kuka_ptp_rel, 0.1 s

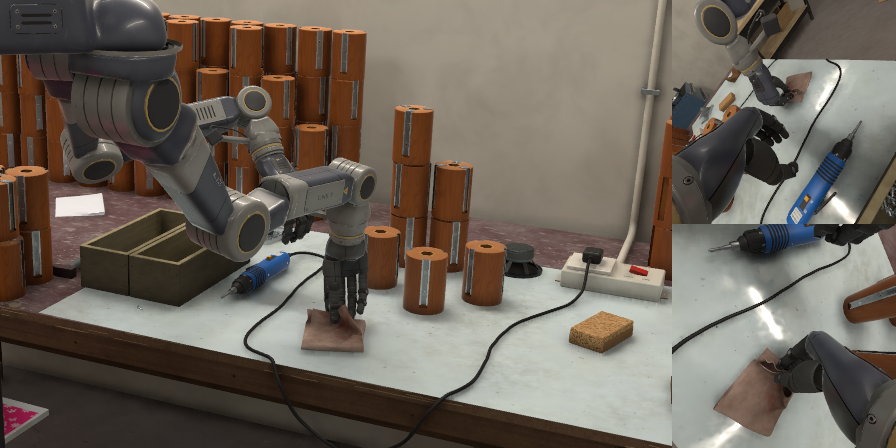R joints -38 50 10 37 -2 -79 -38, 497 91 25, -17 -44 -88, 31 83 -47, 0, tips 15 40 125, 22 54 126, 4 50 127, -12 47 122, -28 49 109. L joints 64 46 -63 77 77 -89 -73, 470 294 112, 0 0 -100, -29 96 0, 40, tips 15 -19 125, 21 -74 126, 4 -74 125, -12 -75 122, -28 -77 109. Torso joints 531. Camera -196 -1437 718, 39 87 -30, 92 -40 4

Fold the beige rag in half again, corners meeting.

R: PTP_REL {A1 0.06, A2 0.43, A3 -0.03, A4 -0.65, A5 -0.02, A6 0.21, A7 0.03}
R: GRIP(11.0)
R: SET_thumb({thumb_x 0.0, thumb_y -10.0, thumb_z 0.0})
R: SET_index({index_x 1.0, index_y 11.0, index_z 1.0})
R: SET_middle({middle_x 0.1, middle_y 11.0, middle_z 1.0})
R: SET_ring({ring_x 1.0, ring_y 8.2, ring_z 0.0})
R: SET_little({little_x 0.0, little_y 7.2, little_z 0.0})
L: GRIP(40.1)
